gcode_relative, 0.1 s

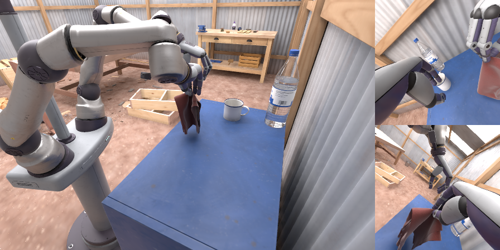R 592 -38 199, 12 40 -91, 21 89 42, 0, tips 18 50 134, 23 63 139, 6 60 138, -12 55 134. L 608 115 204, 17 -2 -98, -98 11 -17, 31, tips 17 -28 137, 25 -75 138, 6 -75 138, -14 -75 134. Camera 658 -655 463, -11 83 -54, 99 12 -2

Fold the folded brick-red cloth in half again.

T1 G91 G1 X-4.0 Y-6.6 Z0.1 A-3.9 B0.7 C0.2 S0.0
T2 G91 G1 X0.0 Y0.0 Z0.0 A0.0 B0.0 C0.0 S30.4
